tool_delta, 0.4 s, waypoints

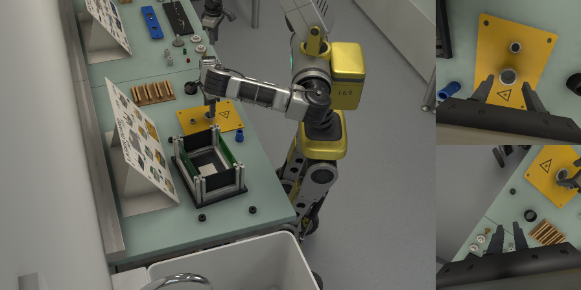R -21 1263 1810, 0 100 0, -38 0 -93, 20. L -37 1415 1577, 0 100 0, -32 0 95, 60. Base. Camera 1475, 0 72 70, 100 0 0

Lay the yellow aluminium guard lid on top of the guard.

R500500500 L501499538500500501500
